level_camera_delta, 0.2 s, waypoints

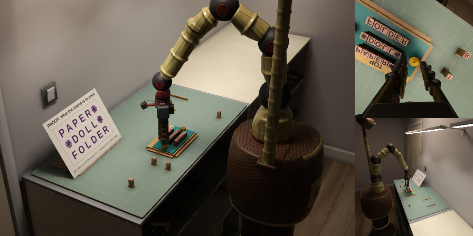R -60 1234 1907, 1 100 0, 5 0 -100, 29. Base. Camera 2228, 0 51 86, 100 0 0

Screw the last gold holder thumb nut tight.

R509479495500495500540
